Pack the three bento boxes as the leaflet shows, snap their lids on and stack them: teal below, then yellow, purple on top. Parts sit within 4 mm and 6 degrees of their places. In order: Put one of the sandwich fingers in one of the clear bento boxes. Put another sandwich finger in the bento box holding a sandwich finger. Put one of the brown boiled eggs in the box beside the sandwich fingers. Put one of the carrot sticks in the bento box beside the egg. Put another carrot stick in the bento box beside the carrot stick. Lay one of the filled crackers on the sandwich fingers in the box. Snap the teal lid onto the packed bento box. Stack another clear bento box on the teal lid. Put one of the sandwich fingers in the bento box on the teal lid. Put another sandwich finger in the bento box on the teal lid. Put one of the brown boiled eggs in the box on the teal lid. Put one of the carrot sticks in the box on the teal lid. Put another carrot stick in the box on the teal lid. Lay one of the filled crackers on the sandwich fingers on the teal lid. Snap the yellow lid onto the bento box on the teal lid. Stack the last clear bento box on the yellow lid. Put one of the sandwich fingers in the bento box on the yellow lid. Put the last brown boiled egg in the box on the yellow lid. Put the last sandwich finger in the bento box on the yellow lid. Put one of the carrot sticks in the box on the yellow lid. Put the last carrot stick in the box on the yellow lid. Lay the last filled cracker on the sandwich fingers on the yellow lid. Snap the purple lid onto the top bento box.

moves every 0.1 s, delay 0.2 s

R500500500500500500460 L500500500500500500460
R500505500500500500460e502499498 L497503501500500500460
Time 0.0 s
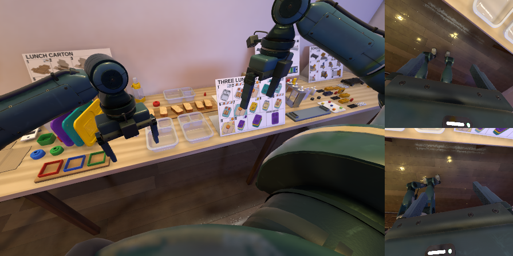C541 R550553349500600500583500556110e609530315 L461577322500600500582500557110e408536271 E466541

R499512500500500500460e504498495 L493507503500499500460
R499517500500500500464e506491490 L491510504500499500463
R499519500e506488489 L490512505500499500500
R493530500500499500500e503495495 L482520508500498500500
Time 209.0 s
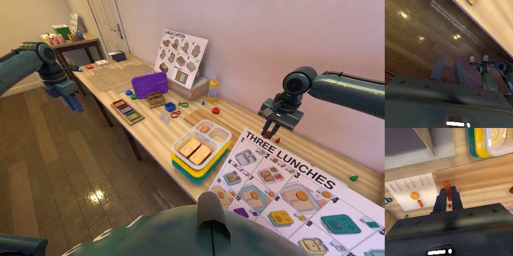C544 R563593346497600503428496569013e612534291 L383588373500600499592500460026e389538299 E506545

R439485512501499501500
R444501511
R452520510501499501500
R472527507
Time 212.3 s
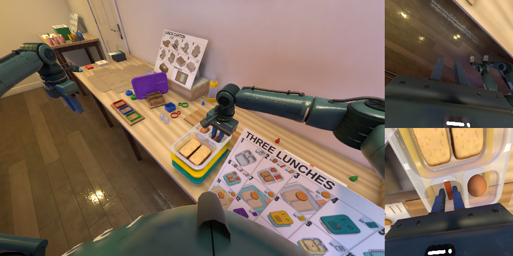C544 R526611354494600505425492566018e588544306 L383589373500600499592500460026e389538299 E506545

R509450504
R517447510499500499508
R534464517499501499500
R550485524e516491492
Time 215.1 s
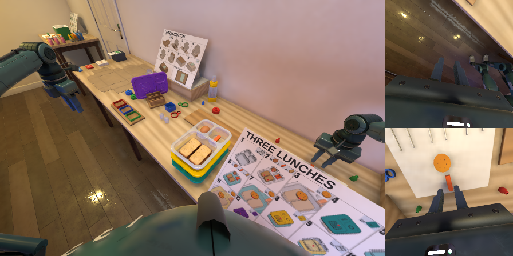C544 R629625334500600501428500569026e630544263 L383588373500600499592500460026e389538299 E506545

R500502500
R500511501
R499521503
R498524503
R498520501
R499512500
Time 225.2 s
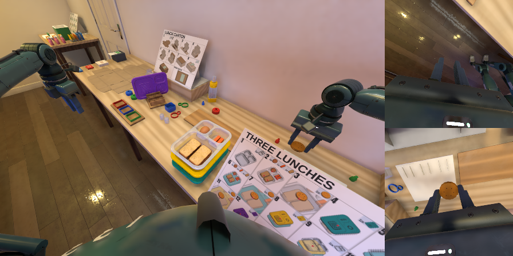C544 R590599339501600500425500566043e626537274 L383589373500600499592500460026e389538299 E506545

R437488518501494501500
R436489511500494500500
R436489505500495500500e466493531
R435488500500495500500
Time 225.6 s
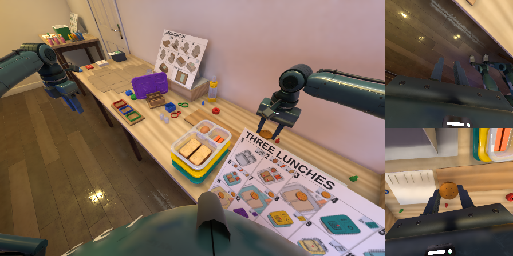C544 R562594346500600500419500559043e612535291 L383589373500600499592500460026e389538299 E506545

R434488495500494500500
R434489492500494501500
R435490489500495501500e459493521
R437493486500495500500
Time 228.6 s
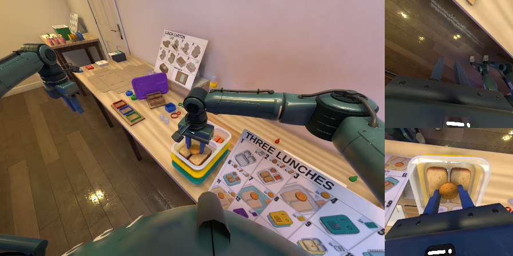C544 R504608338500600500410500544044e573542310 L383589373500600499592500460026e389538299 E506545

hold
R500498500
R500486500
R501472499501503501500
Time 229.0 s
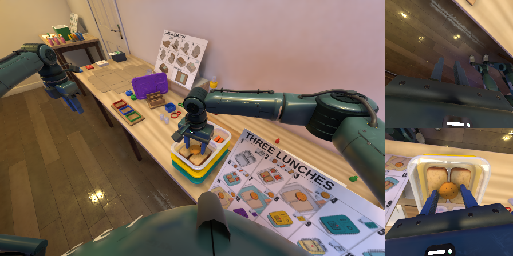C544 R504608338500600500410500544053e573542310 L383589373500600499592500460026e389538299 E506545

R503462494501517505500
R506458489501532509478e528483494
R508462487500540512500e534486490
R509468488499542514500e534491488
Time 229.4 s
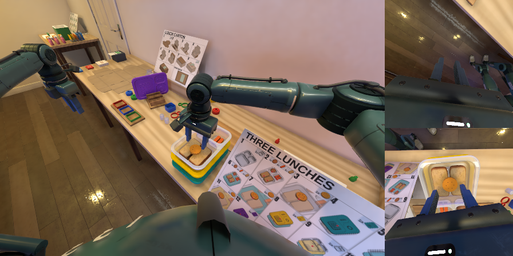C544 R505593336493600503425493565053e580536309 L383589373500600499592500460026e389538299 E506545

R509472488496543515500e533493486
R509473487494543515500e531495485
R508475487492542516500
R506479488491538516500
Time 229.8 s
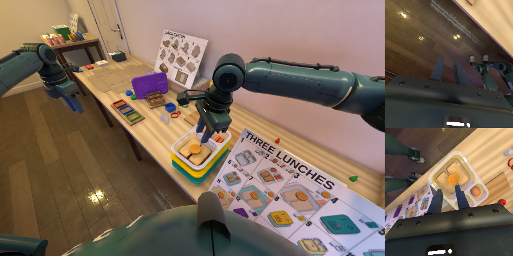C544 R509578330474596509483486597031e595532303 L383588373500600499592500460026e389538299 E506545

R505488490492530513500
R504497494494519508500
R502501497496510504500
R501501499498504502500
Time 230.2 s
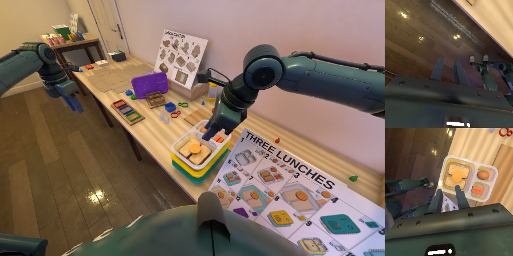C544 R512573326462591514529498596031e604533297 L383588373500600499592500460026e389538299 E506545

hold
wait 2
B500501499
B501503496
B502507493
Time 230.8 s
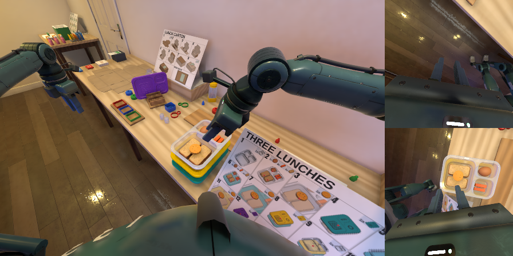C544 R512573326460591514533500595031e605534296 L383588373500600499592500460026e389538299 E506545

B503510489
B505514485
B506517482
B507520478
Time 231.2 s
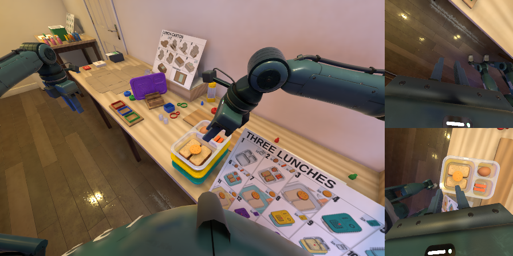C544 R512573326460591514532500595031e605534296 L383588373500600499592500460026e388538300 E506545

B507523475
B508526472
B509528469
B511530467
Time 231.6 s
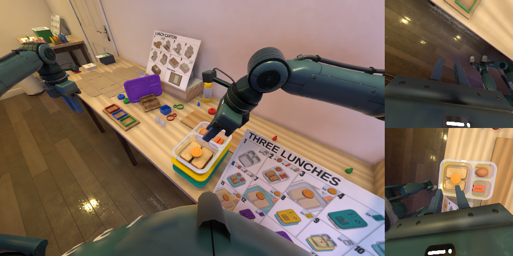C544 R512573326460591514532500595031e604534296 L383588373500600499592500460026e388538301 E506545

B511532465
B511534464
B512536461
B513536460
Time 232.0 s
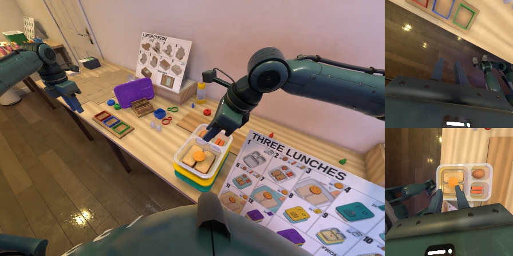C544 R512573326460591514532500595031e604534296 L383588373500600499592500460026e388538301 E506545

B513537459
B513537459
B513538459
B513538459
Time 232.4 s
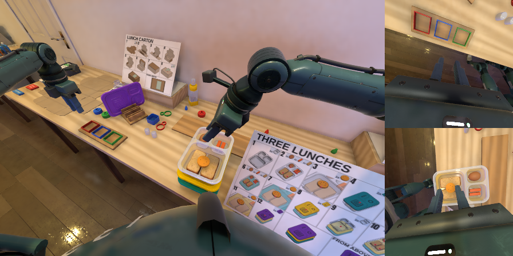C544 R512573326460591514532500595031e604534295 L383588373500600499592500460026e388538301 E506545

B513537459
B513537460
B512536462
B511534463
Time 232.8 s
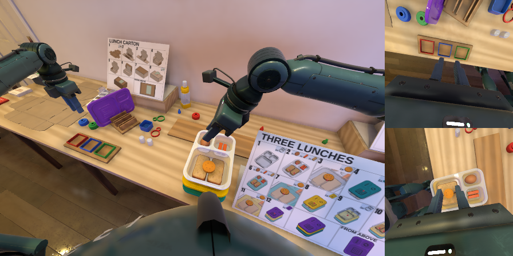C544 R512573326460591514532500595031e604534296 L383588373500600499592500460026e388538301 E506545

B511532464
B511530467
B510528469
B508526472
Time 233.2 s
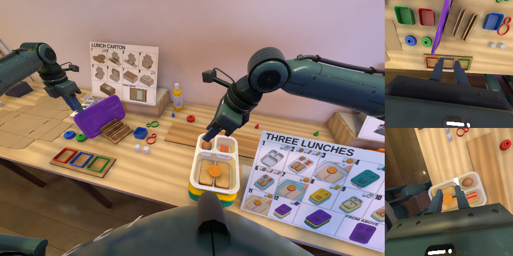C544 R512573326460591514532500595031e605534296 L383588373500600499592500460026e388538301 E506545

B507523475
B507520479
B506517482
B504514485
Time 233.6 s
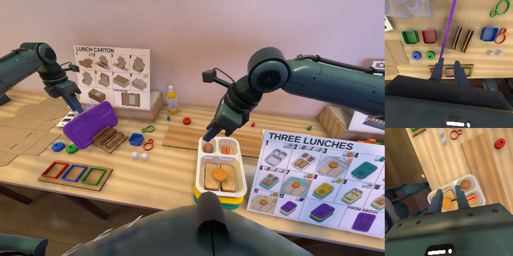C544 R512573326461591514532500595031e605534296 L383588373500600499592500460026e388538300 E506545

B503510488
B502507492
hold
hold
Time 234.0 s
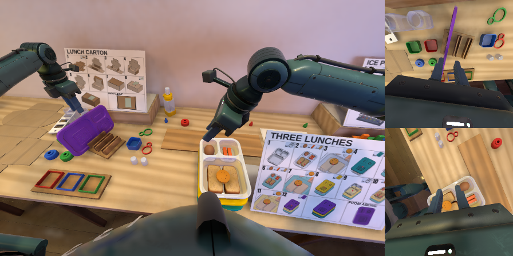C544 R512573326461591514532500595031e605534296 L383588373500600499592500460026e389538299 E506545

hold
hold
hold
L499502500
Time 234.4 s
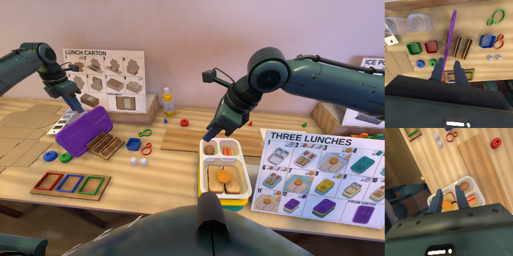C544 R512573326460591514532500595031e605534297 L383588373500600499592500460026e389538299 E506545

R498499499 L496509498
R497498499500499500500 L493517497501499500500
R497499499 L493524498
L496525499
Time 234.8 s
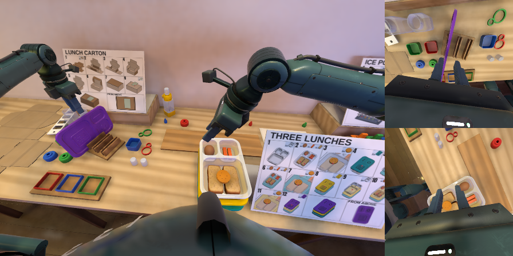C544 R511573326460591514532500595031e605534297 L382591373500600500592500461026e388539298 E506545

L499522500
R500500500 L499517500
L500511500
L500506500500500500475
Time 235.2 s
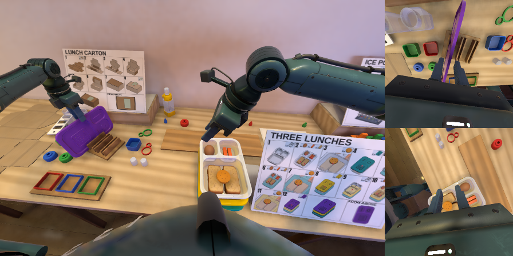C544 R511573325460591513532500595031e605534297 L380601373500600500592500461026e388543298 E506545

hold
hold
hold
hold
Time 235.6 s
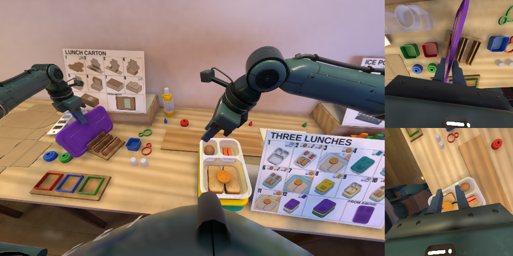C544 R511573325460591513532500595031e604534297 L380603373500600500592500461008e388544298 E506545

L500500500
L500497500
L501484499
L502467499
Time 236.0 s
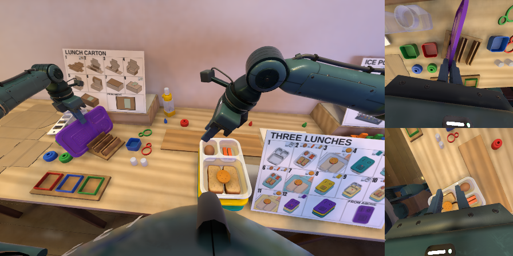C544 R511573325460591513532500595031e605534297 L380603372500600500592500461006e388544298 E506545

L505451497499500499500
L512444494498500496500
L530454487497499491500
L549471480495499486500e492492492
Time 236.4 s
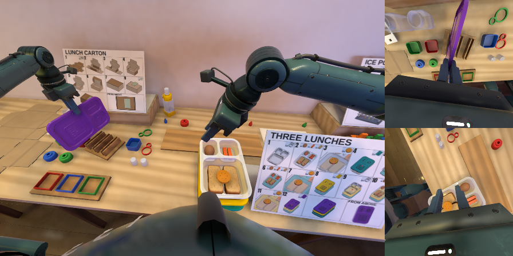C544 R511573325460591513532500595031e604534297 L383584371502600499592497461006e387537297 E506545

L560486474493499483500e491499489
L564497471493499481500e490506487
L566501470492499480500
L567500471492498480500
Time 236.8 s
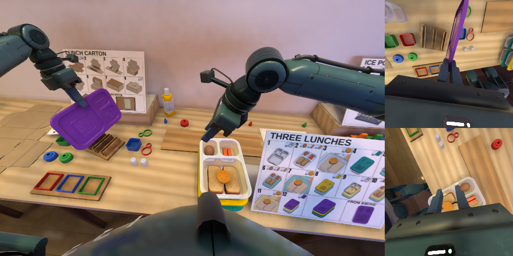C544 R511573325460591513532500595031e604534297 L407576361525596492589474464006e383536292 E506545

L566501472492498480500
L567502472492499480500
L566501473493499480500e498509496
L565500474493499480500e499509497
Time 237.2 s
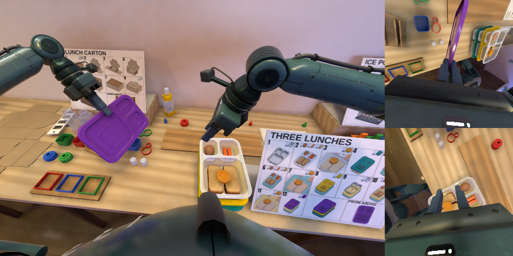C544 R511572325460591513532500595031e605534297 L436576348552584482578446470006e381541289 E506545

L565499472492499480500e501512499
L564499472492499481500e502514500
L564499472492499481500e505514504
L561498473492499481500
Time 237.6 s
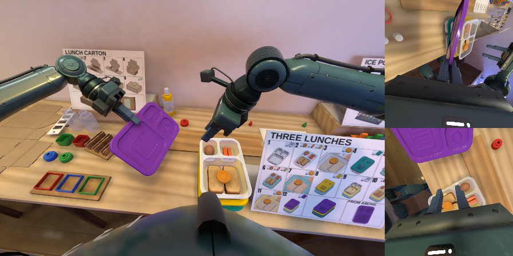C544 R511573325460591513532500595031e605534297 L464576337573564475560423478006e381546289 E506545

L549498479493499485500
L534499487496499490500
L519499494498499494500
L508500497
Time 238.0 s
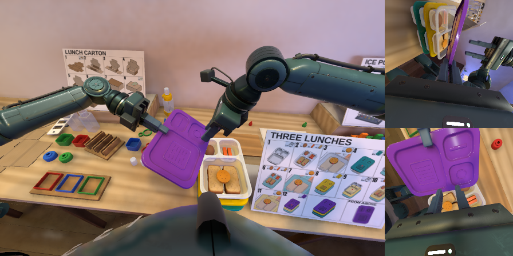C544 R511572325460591513532500595031e604534297 L485575328585545471542410486006e385552291 E506545

L502500499499500499500
hold
hold
hold
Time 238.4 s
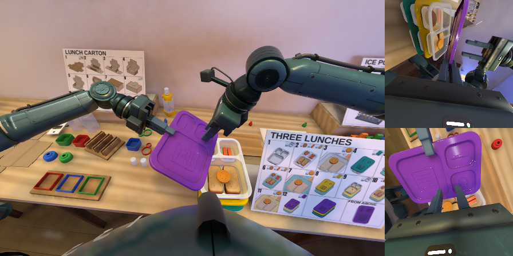C544 R511572325460591513532500595031e604534297 L487574327586542471540409487006e385553292 E506545

hold
R495512502
R491523505500500501500
R490525505
R491519504
R493512502
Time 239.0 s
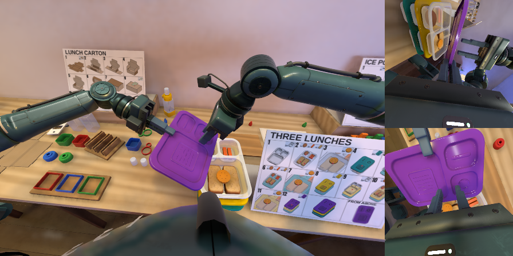C544 R508579327460591513532500595031e602538298 L487575327586542471540409487006e385553292 E506545

R497506501501500501500
hold
R501501500500500500500
hold
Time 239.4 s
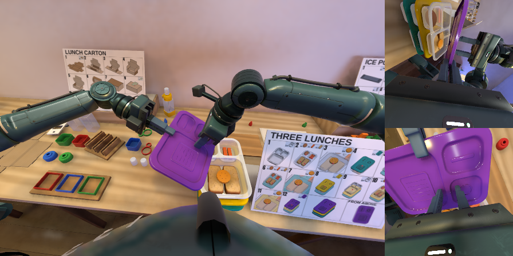C544 R506583328459590514531500595030e601540299 L487575327586542471540409487006e385553292 E506545

R500500500500500500470
hold
hold
hold
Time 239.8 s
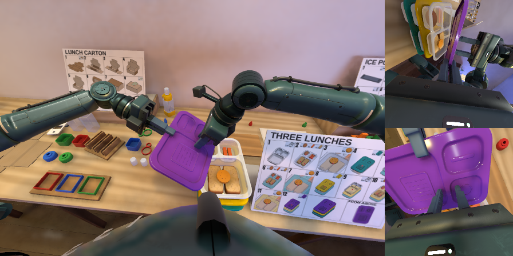C544 R506583328459590514531500595022e601540299 L487575327586542471540409487006e385553292 E506545

L500500500500500499500
hold
hold
hold
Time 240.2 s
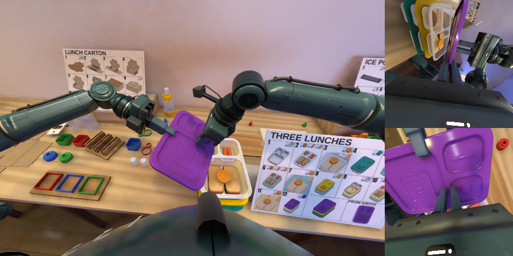C544 R506583328459590514531500595010e601540299 L487575327586542471540409487006e385553292 E506545

L500500499500500500520
hold
L500500500
hold
hold
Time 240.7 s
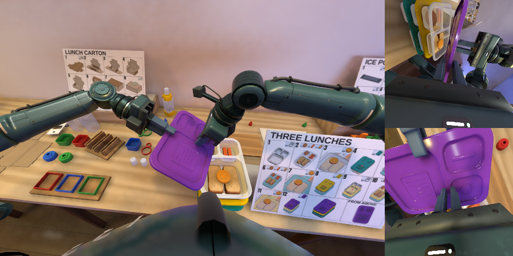C544 R506583328459590514531500595010e601540299 L487575327586542471540409487026e385553292 E506545

hold
L493496502
L481490507
L469485506502500505500
L461482500506501515500
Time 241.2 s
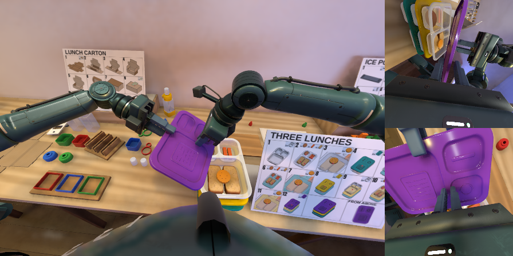C544 R506583328459590514531500595010e601540299 L485573328586542471540409487026e384552290 E506545

R509504500499497495500 L457481491510501528500
R525510501499493487500 L454480484514501539500
R542518501498488480500 L452478482516502546500
R556527499496483474500e504490498 L451477482517502548500e504467507
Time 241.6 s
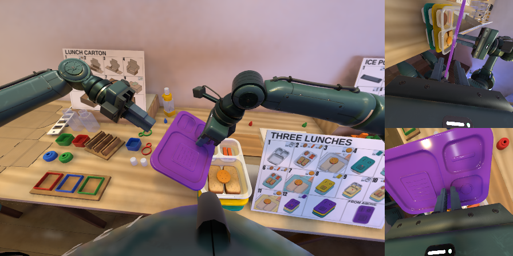C544 R509585328464592512528499596010e602539299 L468565326569569477565427478026e379540285 E506545

R553529499495484475500 L457482485515501541500
R537527499496489483500 L468491488511501531500
R518520500498494491500 L481499493505501519500
R508511500499498496500 L491501497502500509500
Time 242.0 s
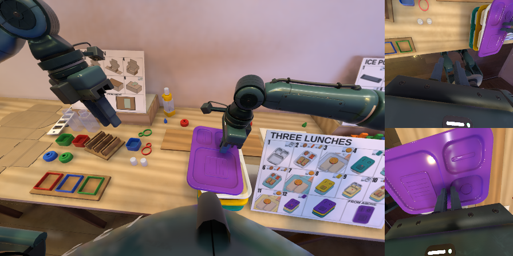C544 R530596328495600502506498600010e603537298 L448557319514599496593486466026e380530288 E506545

R502504500 L497501499501500503500
hold
hold
hold
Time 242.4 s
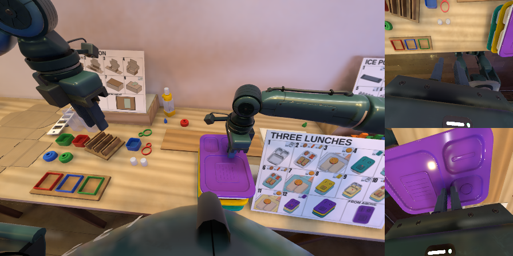C544 R534600328500600500503500600010e603538298 L444557317501600500594499465026e381529288 E506545

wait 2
R499501500500500499500
R497502500
R498504500499500499500
R499506500
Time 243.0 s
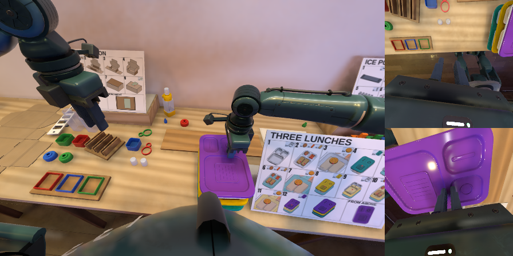C544 R533601328501600500503500600010e602538299 L445557317501600500594499465026e381529288 E506545

R500507500
R500508500
hold
hold
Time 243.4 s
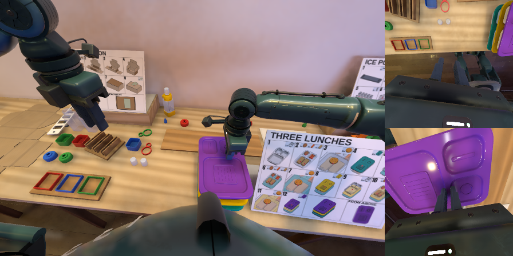C544 R533603328501600500502500600010e601539299 L445557318501600500594499465026e381529288 E506545

R500503500
R500501500
hold
hold
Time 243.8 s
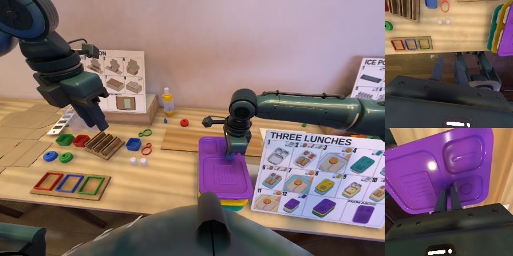C544 R533603327501600500503500600010e601539299 L445557317501600500594499465026e381529288 E506545

hold
hold
R500500500500500500514
R500500500500500500505
hold
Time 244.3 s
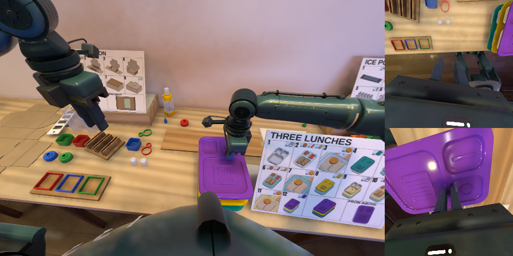C544 R533603327501600500503500600010e601539299 L445557317501600500594499465026e381529288 E506545

hold
R501493500
R502480500
R509467496500501500500
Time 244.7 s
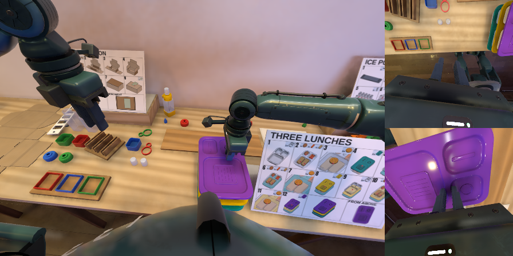C544 R533603327501600500503500600015e602539299 L445557317501600500594499465026e381529288 E506545

R520457488500503500500e520475485
R531454483500505500540
R537459480500506500540
R541464478500506500540
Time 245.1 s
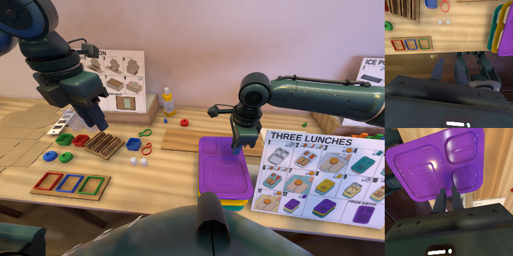C544 R539587324501600500506500600015e610530293 L445557317501600500594499465026e381529288 E506545

R544468475500507500532
R542486475500506500500
R535515479499505500500
R524532486499504500500
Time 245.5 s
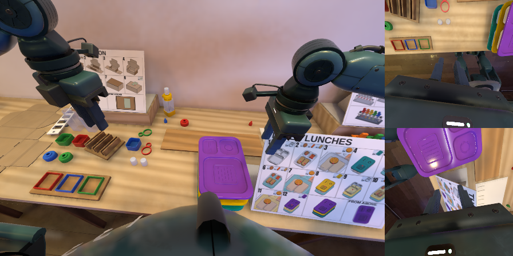C544 R557572314501600501516499599051e624527275 L445557317501600500594499465026e381529288 E506545

R511532494 L500500501
R503521499
R501511500
R500504500
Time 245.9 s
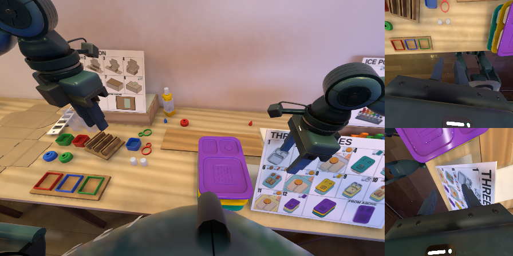C544 R566584309500600500520500598060e629532268 L445557318501600500594499465026e381529288 E506545

hold
hold
hold
hold
